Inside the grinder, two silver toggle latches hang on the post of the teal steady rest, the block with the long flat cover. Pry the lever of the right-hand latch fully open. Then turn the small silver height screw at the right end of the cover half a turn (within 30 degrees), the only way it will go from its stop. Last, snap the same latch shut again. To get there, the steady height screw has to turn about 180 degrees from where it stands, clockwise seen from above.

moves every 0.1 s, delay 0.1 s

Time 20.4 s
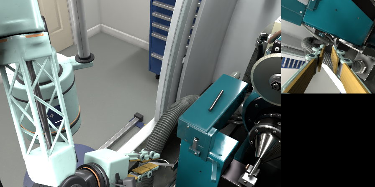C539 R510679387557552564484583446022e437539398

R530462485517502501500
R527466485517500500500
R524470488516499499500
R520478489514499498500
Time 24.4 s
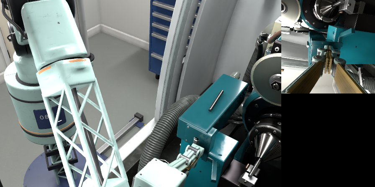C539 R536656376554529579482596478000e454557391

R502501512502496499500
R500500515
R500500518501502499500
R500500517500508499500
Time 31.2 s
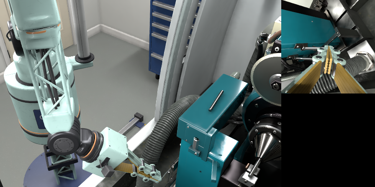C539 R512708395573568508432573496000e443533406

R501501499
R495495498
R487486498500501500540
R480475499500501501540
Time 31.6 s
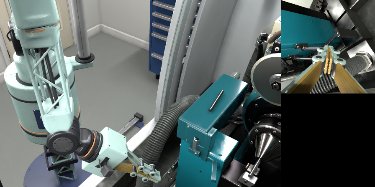C539 R510706395573568507432573496000e442532407

R478469500500501502540
R480463503500501504540
R482458505500501505540
R483454507500501505540
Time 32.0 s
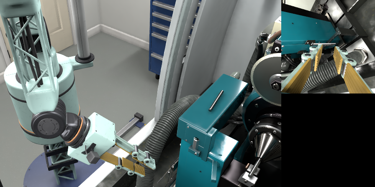C539 R502695395571570505430571497036e433520416

R484455506500501505540
R485458505500501505540
R487462505500501505540
R489470504500501504540
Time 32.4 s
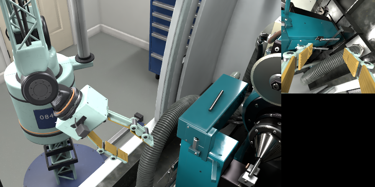C539 R495674398566575503425566499101e423503438

R493478503501500503540
R496489501501500502540
R499496500500499501539
R500499500500499500500
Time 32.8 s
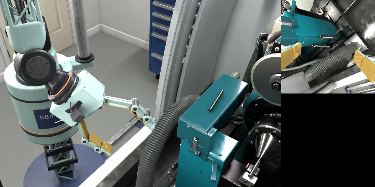C539 R492666399563578502422563500159e419496450

hold
hold
hold
hold
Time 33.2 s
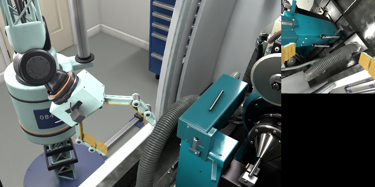C539 R492666399563578503422563500176e419496450

hold
hold
hold
hold
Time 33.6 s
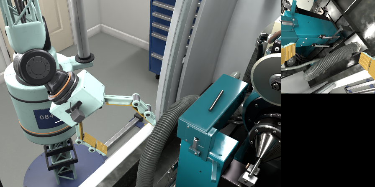C539 R492666399563578503422563500176e419496450

hold
hold
hold
hold
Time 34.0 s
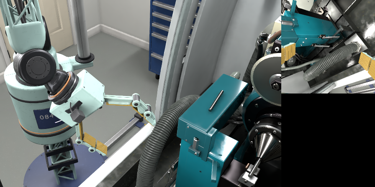C539 R492666399563578503422563500176e419496450

done
